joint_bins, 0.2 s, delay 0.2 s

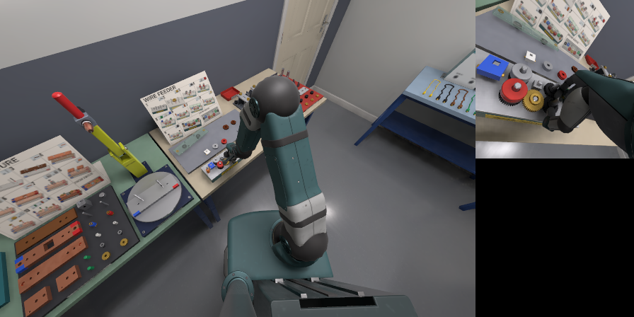R joints -22 38 127 -22 4, 500 195 52, -1 4 -100, 95 32 0, 14, tips 17 26 107, 17 66 109, 7 45 63. Torso joints 716. Base. Head -2 57. Camera 10 171 804, 54 -1 -84, -3 -100 0

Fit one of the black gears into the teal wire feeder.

128 126 129 129 128 39 128 128 128 128 128 128 128 128 128 128 128 128 128 128 128
